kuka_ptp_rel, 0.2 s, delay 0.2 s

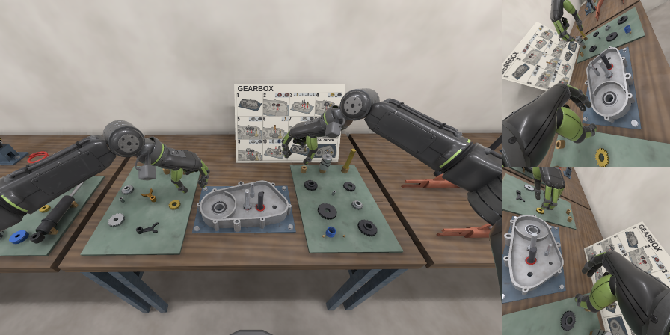R joints 83 41 -76 81 96 -62 -18, 577 -140 150, -1 4 -100, 57 82 3, 43, tips 15 18 124, 24 76 125, 7 76 125, -10 40 66, -21 39 60. L joints 70 53 -68 102 88 -62 -15, 496 169 107, 0 0 -100, -51 86 0, 34, tips 15 -22 124, 24 -71 125, 6 -71 125, -10 -40 66, -22 -39 59. Torso joints 340. Base. Head 0 43. Camera 106 0 546, 73 0 -68, 0 -100 0

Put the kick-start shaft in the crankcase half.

R: PTP_REL {A1 -0.43, A2 0.75, A3 1.44, A4 -5.57, A5 1.28, A6 -1.59, A7 -5.20}
R: GRIP(43.6)
L: GRIP(33.8)
